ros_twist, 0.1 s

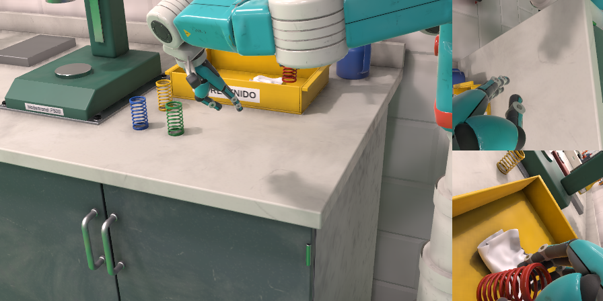R 397 -223 925, 5 1 -100, 100 5 5, 25, tips 12 12 82, 14 47 82, 3 47 82, -8 45 80, -21 83 54. L 395 200 983, 39 4 -92, 55 79 27, 34, tips 21 -54 59, 18 -95 63, 3 -102 67, -6 -25 39, -14 -25 36. Camera 6 912 1324, 39 -80 -45, -91 -42 -4

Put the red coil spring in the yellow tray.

right_twist: {linear: {x: 0.007, y: -0.007, z: -0.068}, angular: {x: 0.00, y: 0.00, z: 0.00}}
right_gripper: {position: 0.010}
right_thumb: {thumb_x: 0.000, thumb_y: 0.000, thumb_z: 0.000}
right_index: {index_x: 0.000, index_y: 0.000, index_z: 0.000}
right_middle: {middle_x: 0.000, middle_y: 0.000, middle_z: 0.000}
right_ring: {ring_x: 0.000, ring_y: 0.000, ring_z: 0.000}
right_little: {little_x: 0.000, little_y: 0.000, little_z: 0.000}
left_twist: {linear: {x: 0.000, y: 0.000, z: 0.000}, angular: {x: 0.00, y: 0.00, z: 0.00}}
left_gripper: {position: 0.034}
left_thumb: {thumb_x: 0.000, thumb_y: 0.000, thumb_z: 0.000}
left_index: {index_x: 0.000, index_y: 0.000, index_z: 0.000}
left_middle: {middle_x: 0.000, middle_y: 0.000, middle_z: 0.000}
left_ring: {ring_x: 0.000, ring_y: 0.000, ring_z: 0.000}
left_little: {little_x: 0.000, little_y: 0.000, little_z: 0.000}
